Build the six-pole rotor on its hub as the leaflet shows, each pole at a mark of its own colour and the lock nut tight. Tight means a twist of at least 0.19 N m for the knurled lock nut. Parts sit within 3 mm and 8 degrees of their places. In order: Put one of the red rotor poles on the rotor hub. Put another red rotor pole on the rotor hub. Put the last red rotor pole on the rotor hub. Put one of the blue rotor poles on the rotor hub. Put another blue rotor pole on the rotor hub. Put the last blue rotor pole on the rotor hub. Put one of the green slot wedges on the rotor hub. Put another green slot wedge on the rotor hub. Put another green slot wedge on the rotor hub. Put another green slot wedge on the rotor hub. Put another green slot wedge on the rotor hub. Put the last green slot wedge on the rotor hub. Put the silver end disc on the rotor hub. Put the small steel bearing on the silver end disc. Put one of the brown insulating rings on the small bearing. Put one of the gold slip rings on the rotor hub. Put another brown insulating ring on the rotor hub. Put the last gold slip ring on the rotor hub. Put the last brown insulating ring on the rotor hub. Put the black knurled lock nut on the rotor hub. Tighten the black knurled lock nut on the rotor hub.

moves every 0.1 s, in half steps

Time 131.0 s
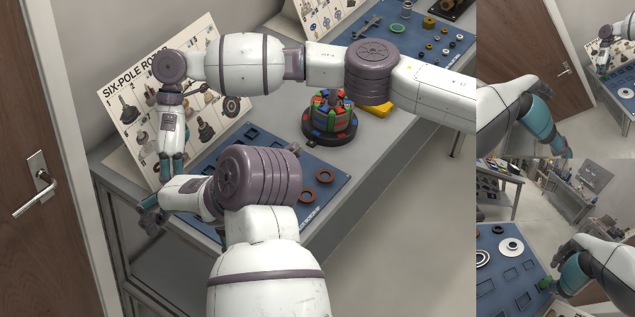C545 R464783519500600499486499401029t522533653i533582654m509582654e572720534 L484701406500600500586500449119t521514652i530370654m506370654e522703294

hold
hold
hold
hold
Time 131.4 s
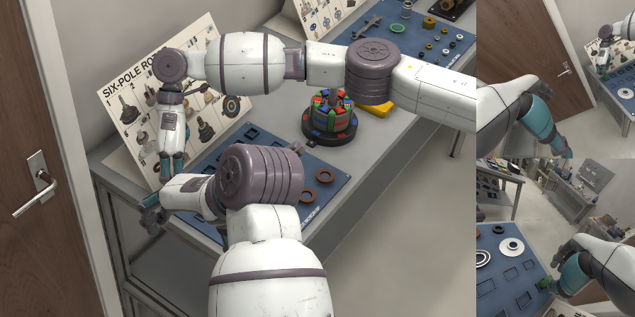C545 R464783519500600500485500401029t522533653i533582654m509582654e572720534 L484700406500600500586500449119t521514652i530370654m506370654e522703293

hold
R500498500
hold
R498500500
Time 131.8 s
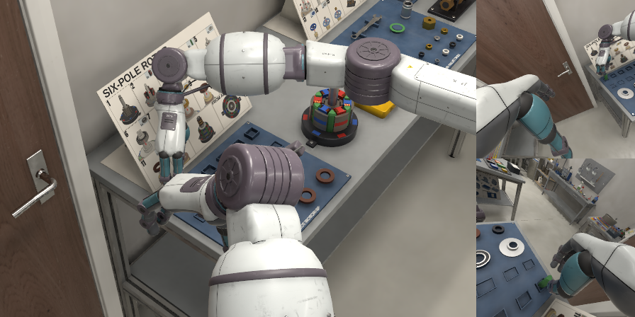C545 R464783519500600500485500401029t522533653i533582654m509582654e572720534 L484700406500600500586500449119t521514652i530370654m506370654e522703293

hold
hold
R500524502500496500500
R500548502500494500500t500502500i500499500m500498500
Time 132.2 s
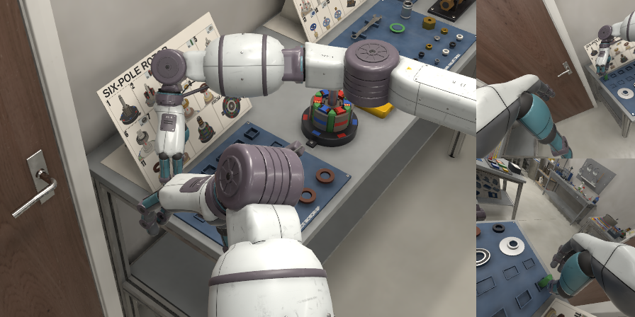C545 R464785519500600500487500401029t522533653i533582654m509582654e572720533 L484700406500600500586500449119t521514652i530370654m506370654e522703293

R500554500t500505500i500496500m500495500
R498536500t500505500m500495500
R498518500t500505500i500496500m500495500
R500512500t500505500i500496500m500495500
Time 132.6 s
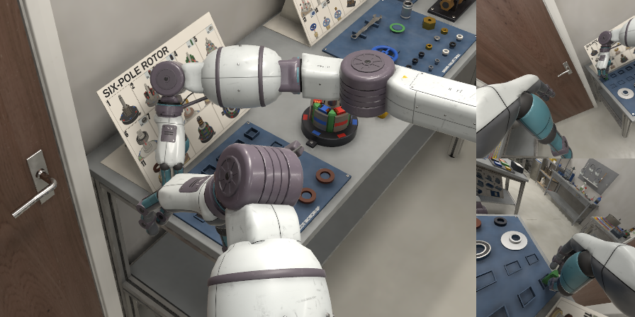C545 R463792519500600500488500401018t522539653i533578654m509576655e570725530 L484700406500600500586500449119t521514652i530370654m506370654e522703293

Rt500505500i500496500m500495500
Rt499505500i500496500m500495500
Rt499505500i500495500m500496500
Rt500501500i500499500m500499500
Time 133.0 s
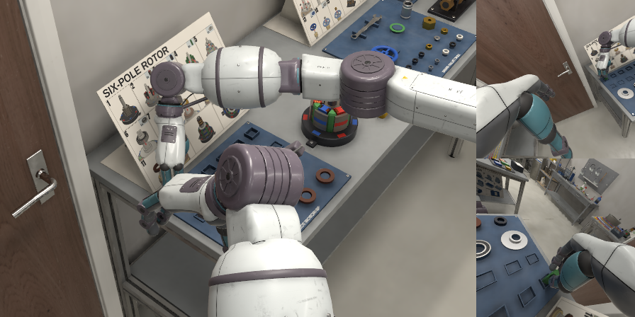C545 R463793519500600500488500401010t521543654i534574655m509572655e570725530 L484700406500600500586500449119t521514652i530370654m506370654e522703293

Rt501506498i500498499m500498498
Rt501512496i499496498m499495497
Rt501514495i499495498m499494497
Ri499494498
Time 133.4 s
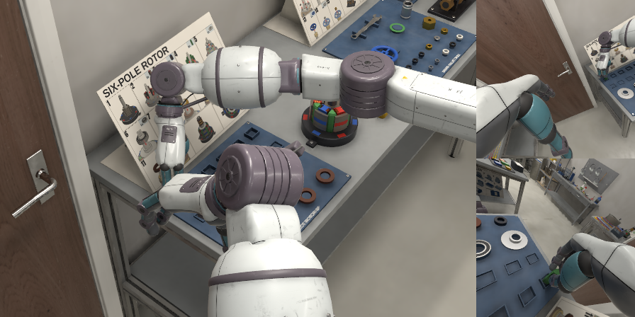C545 R463793519500600500488500401006t522546653i534574654m508571654e570725530 L484700406500600500586500449119t521514652i530370654m506370654e522703293

Rt501512496i499493498m500494498
R502498500
hold
hold
